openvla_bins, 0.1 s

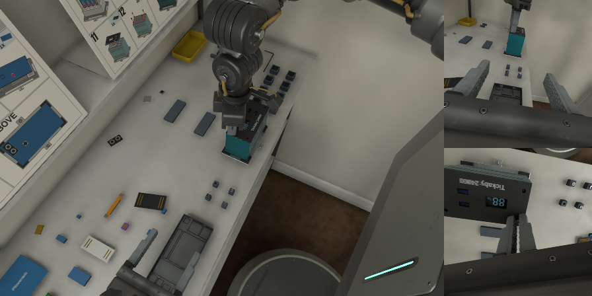R 24 -48 749, -2 51 86, -7 85 -51, 6. L -92 189 586, 45 -68 58, 89 40 -22, 84. Base. Camera 1585, 2 -51 -86

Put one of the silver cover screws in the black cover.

128 128 128 128 128 128 12 128 128 128 128 128 128 194 128 128 128
